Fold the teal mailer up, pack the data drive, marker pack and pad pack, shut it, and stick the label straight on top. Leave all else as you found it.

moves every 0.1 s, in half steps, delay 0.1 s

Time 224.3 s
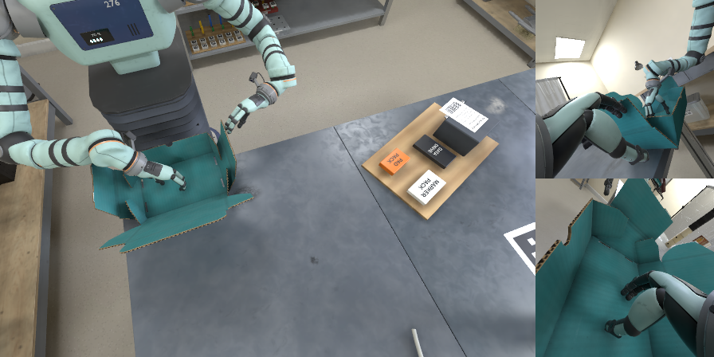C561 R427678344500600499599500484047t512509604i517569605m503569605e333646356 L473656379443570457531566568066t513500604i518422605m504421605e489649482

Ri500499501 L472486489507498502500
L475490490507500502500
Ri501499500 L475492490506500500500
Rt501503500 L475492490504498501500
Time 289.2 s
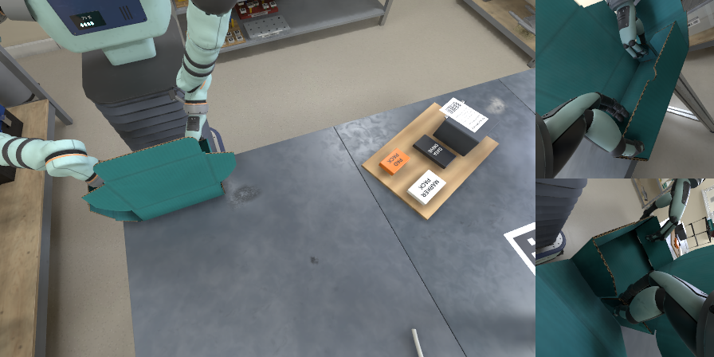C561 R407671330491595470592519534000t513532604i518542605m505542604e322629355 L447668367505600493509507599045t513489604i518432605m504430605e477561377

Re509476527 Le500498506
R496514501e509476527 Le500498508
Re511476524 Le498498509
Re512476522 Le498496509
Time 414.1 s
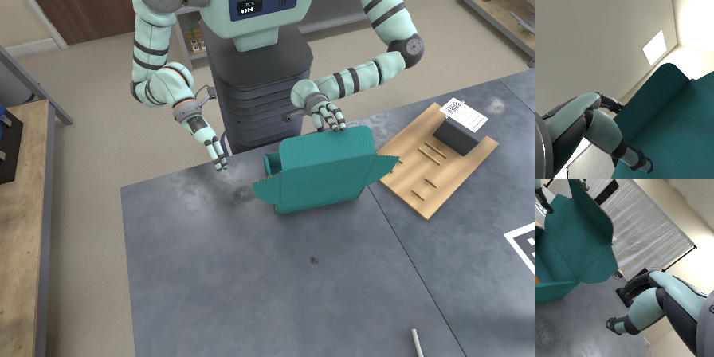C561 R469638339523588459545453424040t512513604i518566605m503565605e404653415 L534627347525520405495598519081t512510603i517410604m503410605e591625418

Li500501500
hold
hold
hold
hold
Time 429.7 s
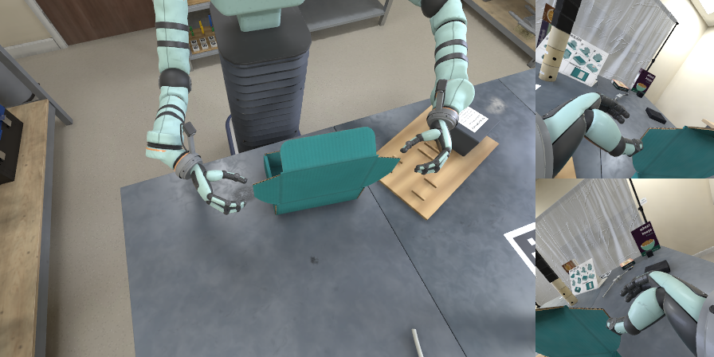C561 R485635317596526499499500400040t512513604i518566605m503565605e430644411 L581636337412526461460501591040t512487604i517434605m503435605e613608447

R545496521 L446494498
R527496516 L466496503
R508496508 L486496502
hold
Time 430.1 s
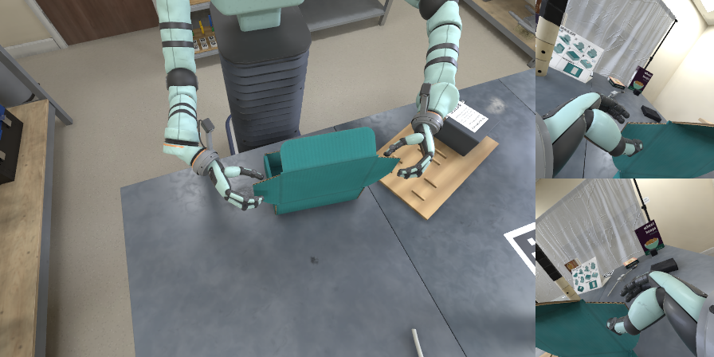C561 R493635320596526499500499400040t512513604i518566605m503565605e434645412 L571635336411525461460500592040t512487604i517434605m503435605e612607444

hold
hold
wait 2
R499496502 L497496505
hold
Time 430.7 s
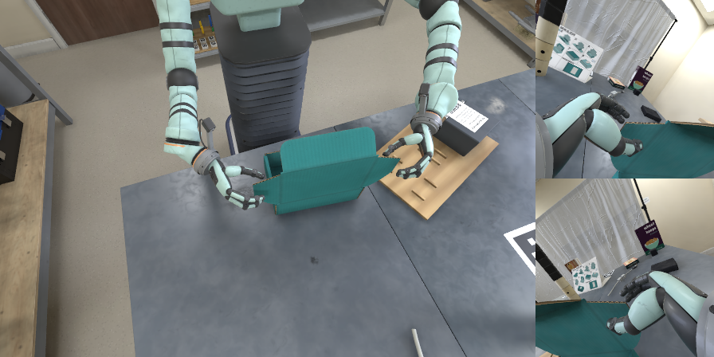C561 R493635320596526500500500400040t512513604i518566605m503565605e434645412 L571635335411525461460500592040t512487604i517434605m503435605e611607444

R499496502
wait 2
Rt500505500i500495500m500495500 Lt500495500i500505500m500505500
hold
Rt500505500i500495500m500494500 Lt500495500i500505500m500505500
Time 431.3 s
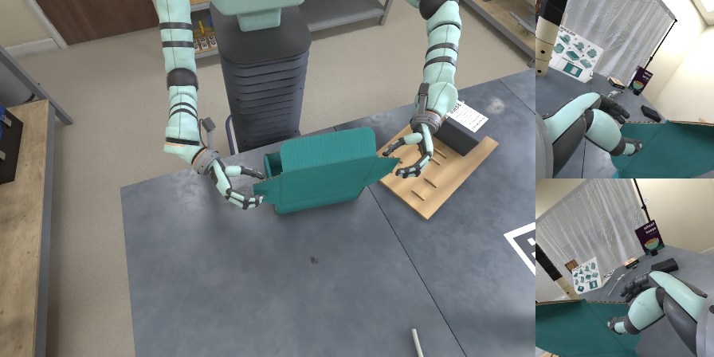C561 R493635320596526500500500400036t513515604i518564605m504563606e434645412 L571635336411525461460500592036t512485604i517437605m503437605e612607444

Rt500504500i500495500m500494500 Lt500496500i500505500m500505500
Rt500504500i500495500m500494500 Lt500496500i500505500m500505500
Rt500504500i500495500m500494500 Lt500496500i500505500m500505500
Rt500504500i500495500m500494500 Lt500496500i500505500m500505500
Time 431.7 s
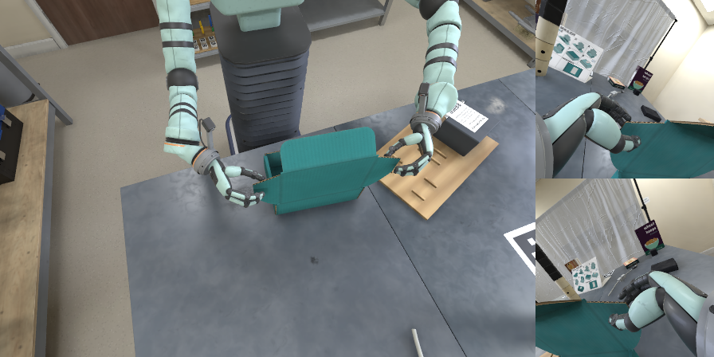C561 R493635320596526500500500400024t513520604i518558605m504556606e434645412 L571635336411525461460500592025t513480604i517443605m503443605e612607444

Rt500504500i500495500m500494500 Lt500496500i500505500m500505500
Rt500504500i500495500m500494500 Lt500496500i500505500m500505500
Rt500504500i500495500m500494500 Lt500496500i500505500m500505500
Rt500505500i500495500m500494500 Lt500495500i500505500m500505500
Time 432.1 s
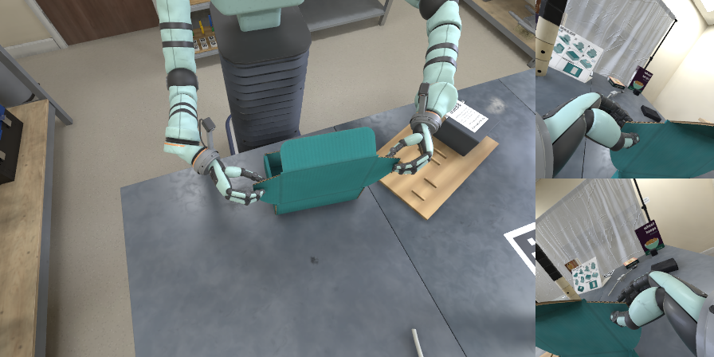C561 R493635320596526500500500400014t513524605i518552605m504549606e434645412 L571635336411525461460500592015t513476605i517449605m503449605e612607444

Rt500505500i500495500m500494499 Lt500495500i500505500m500505500
Rt500505500i500495500 Lt500495500i500506500m500505500
Rt500505500i500495500 Lt500495500i500506500m500505500
Rt500501500m500499500 Lt500495500m500504500
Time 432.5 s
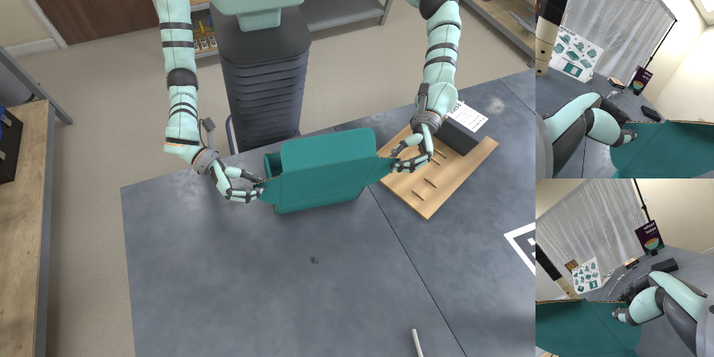C561 R493635320596526500500500400003t513529605i518546606m503543605e434645412 L571635336411525461460500592003t513471605i517454606m503455606e612607444

Rt501509496i499495497m500496498 Lt500499499i500502499m500501499
Rt502518492i499490494m500493496 Lt501490496i500507497m500504497
Rt503523490i499488493m501491495 Lt502481492i499512494m501506496
Rt502521491 Lt503475489i499513493m501507496
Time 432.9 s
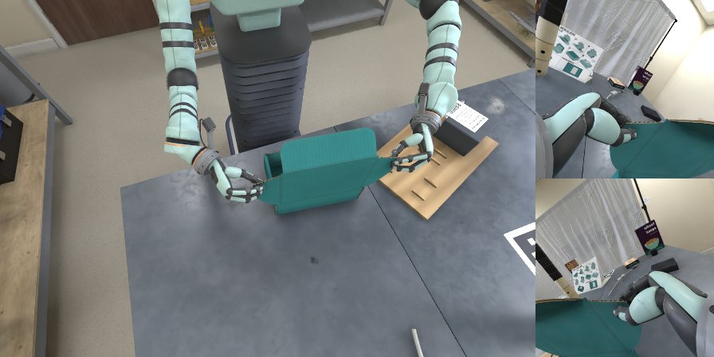C561 R494635320596526500500499400000t513532604i518542604m503543605e434645412 L571635336411525461460500592000t513470604i518459605m503457605e612607444

R497496503m501491495
Lt503474488i499513493m500506497
Lt503476489m500508497
Li499515493
hold
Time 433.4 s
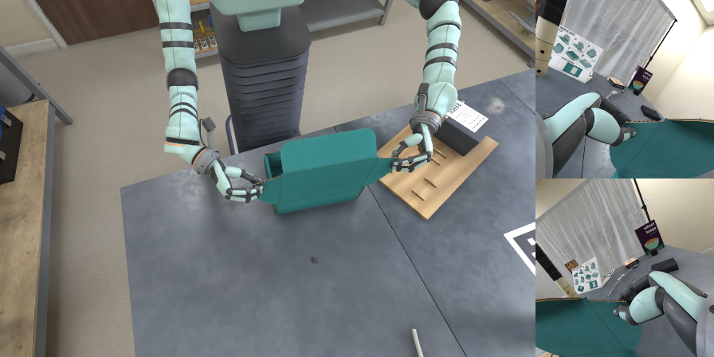C561 R494635320596526500500500400000t513532604i518542604m504543605e434645413 L571635336411525461460500592000t513468604i518458605m503457605e612607444

hold
R497498503502506499500 L499496502500494500500
R495498505502512499500 L497496505500488500500
R496498509500514500500e495512514 L498498507500486500500
R496500509499514498500 L498498509500486500500
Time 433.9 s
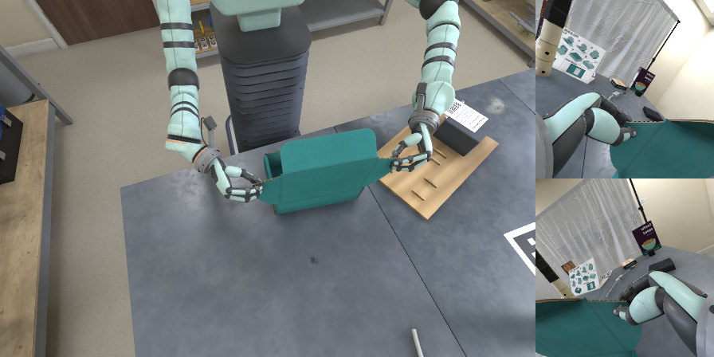C561 R493635320596526495495500400000t513532604i518542604m504543605e435647414 L571635336413526457456500590000t513468604i519459605m503457605e612608445

R498500507499516498500i498489495m501490494e500510515 L498498507500484500500
R498500507500518500500 L498498507500484500500
R496500509500518500500e500510516 L496498509500484500500e495526514
R496500509500518500500t503521490m498492496e496510516 L496498509500482500500
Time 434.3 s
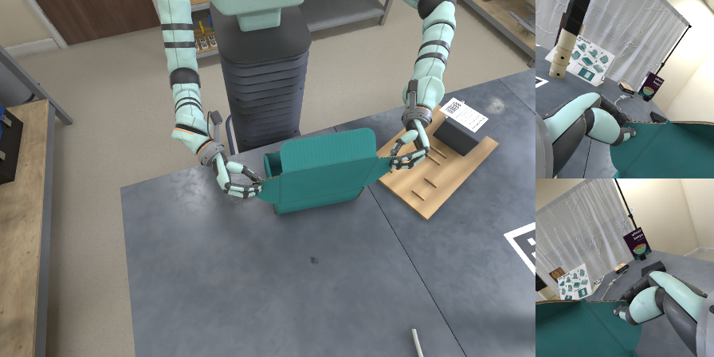C561 R493635321595526483483500401000t513532604i515542604m506542605e435649418 L570635337419526448446500584000t513468604i519459605m503457606e613610448

R497500511500518500500e505512517 L494498510500482500500t504477489m501509494e490542515
R499500511500518500500i501489494e512512520 L494498510500480500500
R499500511500518500500e516510521 L494498510500480500500
R501500512500518500500t502520491m499490494e518510522 L492498510498482501500e478544512
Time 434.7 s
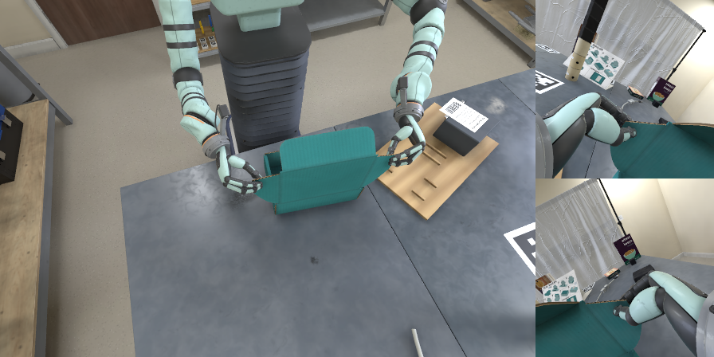C561 R493635323592526470470500405000t513532603i516542604m505543606e435652423 L570636338427526437434499575000t513468604i519459605m504456606e611618452

R502500514500518500500e524510520 L490498511498482501500
R502498514500518500500 L492498510500482500500e473546507
R503498512500516500500i495488494m500489494e530506521 L492498508500484500500
R505498511500514500500 L491496506498486501500
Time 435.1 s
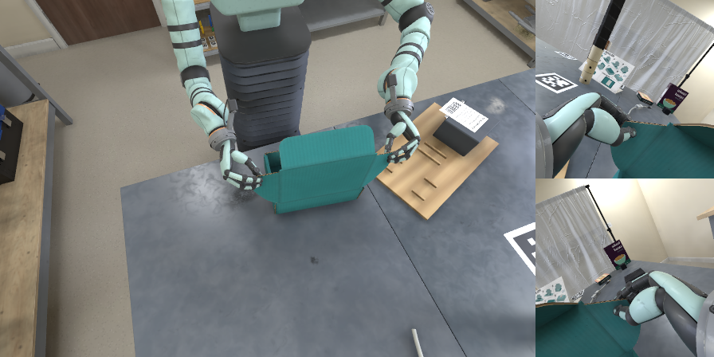C561 R493635325588526460458500409000t513533603i522541604m504544606e441655428 L569636340435526428426499567000t513468604i519458605m504456606e607627455

R505498511500514500500t503519492i496487493e527504517 L489496507498486501500
R505500511502514499500i500488494 L489498507500486500500e469536500
Rm497491495
R503498503500502500500t504519492 L494496502498496501500
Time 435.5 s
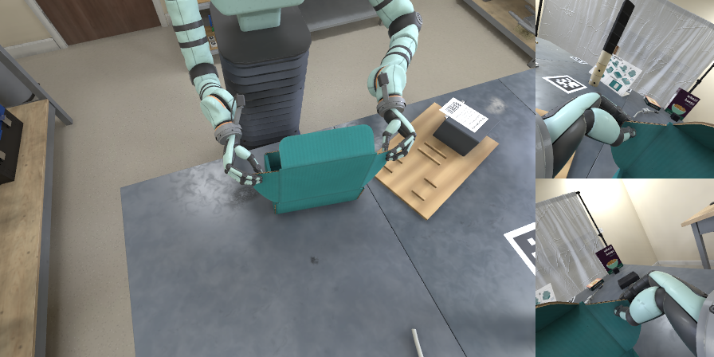C561 R493635327582526449447500415000t512533603i518542604m507544606e447656432 L568636342444526421418499558000t512467604i519458605m504456606e602634456

Rm498490494
Rm500489494
Ri494488494e495498495
R503498505t504519492i494487493 L492494502t505478490m500511494
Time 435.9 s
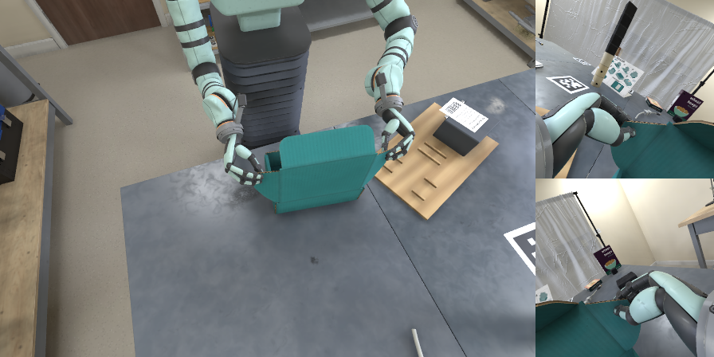C561 R493635327581526448446500416000t513533603i523541604m505545606e448656433 L568636342446526420417499556000t512467604i519458605m504456606e601636457

R505500509500502500500m502488493e496500501 L486494504
R506504509t506518492i499487493 L485494506500498500500
R508506508i500488494m503487492e496502501 L485496506
R509506510500502500500e496502501 L485496504500498500500
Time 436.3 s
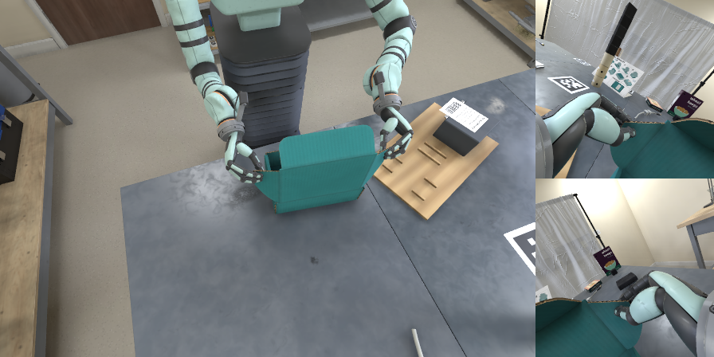C561 R494635328581525447445500416000t512533603i517542604m501544606e446656433 L567635343447526420417499555000t512467604i519459605m501456605e600636457

R509504510i496486492m502489493 L483496505e479518499
R509500510t502520491i493485491m499492496e498500501 L481496505498500501500
R511500511e496500499 L479496506498500501500e477518500
R511500510i497485492m498493497e496500499 L481496505
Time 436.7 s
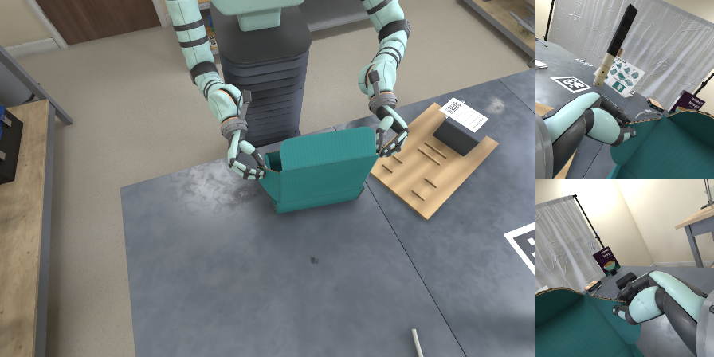C561 R495635330580525446444499417000t515532604i520542604m506543605e445657435 L565636344448526419416500554000t513468604i519458605m501457605e597639458

R510502508i498486493m500491495e495500497 L482496503t505477489i497516492
R510502508e495500495 L482496501
R512502507i500487493m502490494e495500495 L482496501
R510504506i500488494m503489493e495498495 L482496503
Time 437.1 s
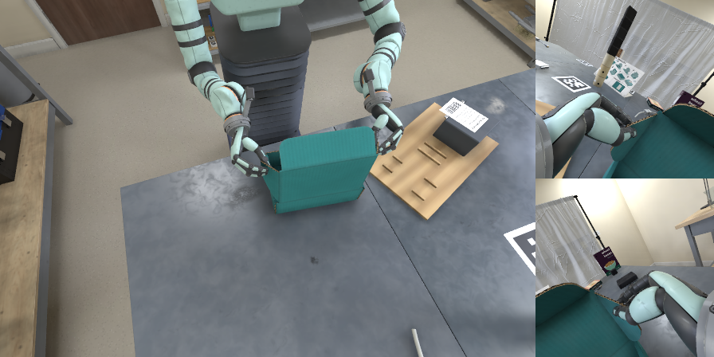C561 R497635332580525446444499417000t513532604i517542604m501542605e444657435 L563636345448526418415500553000t514468604i518458605m501458604e595642458

R510504506e494498493 L482496503
R509502504i501490495m503489494
Rt501520491i502491496m501491496
R507500502502498499500 L489494499
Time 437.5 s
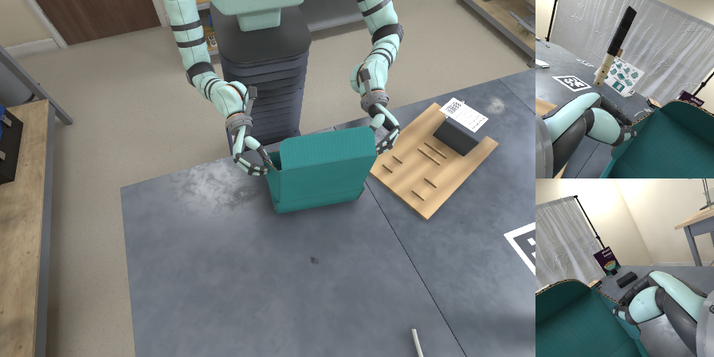C561 R498636333580525445443499418000t515532604i514542604m503542604e443657434 L561636346449526418415500553000t514469604i518458605m501458604e594643458

hold
Rt500520491i501488494
Rt499515494i501491496m500493497 Lt502481492i499512494m502508496
R508496506501496498500t500505498i500497499m500498499e490498492 L484494502501506502500t501493498i499504498m501502499
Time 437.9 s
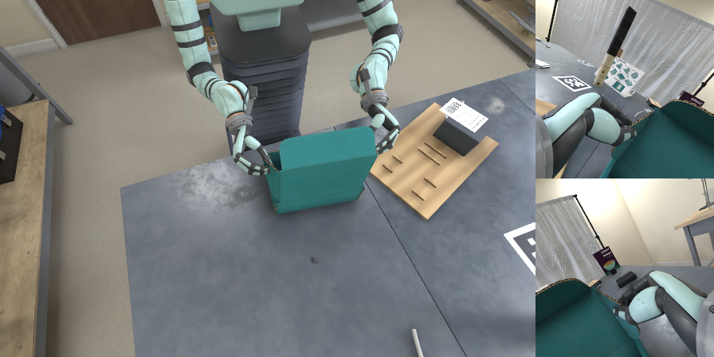C561 R498636333579526445443499418000t515532604i516543604m504543605e443657435 L561636346449526418415500553000t514469604i518458605m501458604e593643458

R511494511501494498500t500499500i500501500m500501500 L479492508499508502500t500501500i501500500m500499500
R515494517t500499500i499501500m500501500e486498493 L475492509t501501500i503499500m500499500
R518494522500494500500t500499500i499501500m500501500 L472492512501506502500t500501500i501500500m500499500
R520496521500494500500t500499499i499501499m500501499e491500496 L470494512500506500500t500501499i500500499m500498499
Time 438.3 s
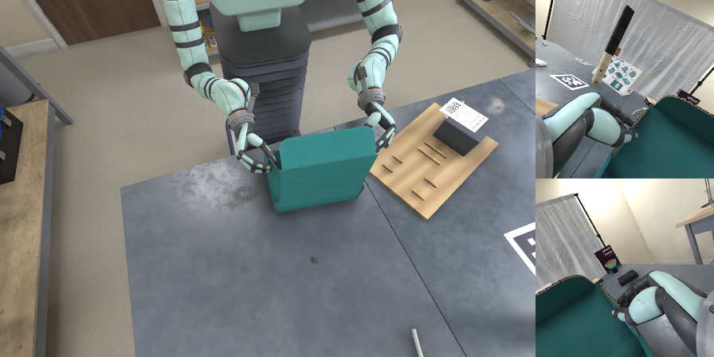C561 R500635335581526447445500417005t515529604i516546605m503546606e441657434 L558635347447526419416499555005t514472605i518454606m501455605e593643459

R522498521t500496500i500504500m501505499 L470494510498506501500t500503499i500496499m500494499
R522498519502494499500t499489500i501512500m501513499e492498494 L471496508498506501500t499508499i501487499m500487500
R518498514t498482499i501518499m501520498 L474496505500506500500t499515499i500484497m500483500
R515498508499494498500t498483500i502521498m500518499e488496487 L478496502500506500500t499518500i500480496m501482501
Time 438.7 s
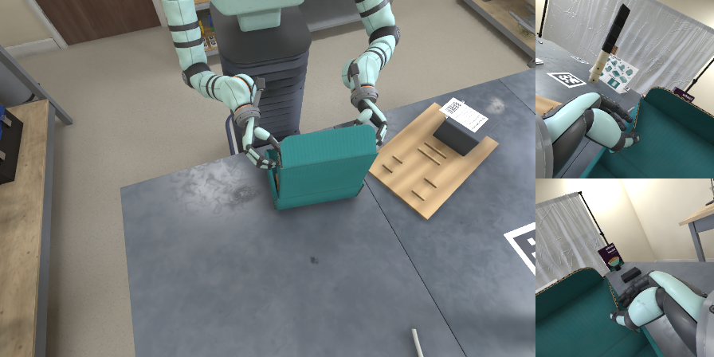C561 R504635339582526449447501415022t514521604i516557605m504556605e440657434 L553635349444525421418499557022t514479604i518442606m501446605e592644459

R512498505t499491500i503518498m500510500e483496484 L484498500t499510500i500485496m502488500
R509498504500496500500i503512499 L489498499500504500500t500503500i500492498m501493500
R507498502t500501500i502503500m499499501e486494485 L493498498500504500500t500499500i500502502m502497500
Ri500494501 L496496499i500506503m502499500
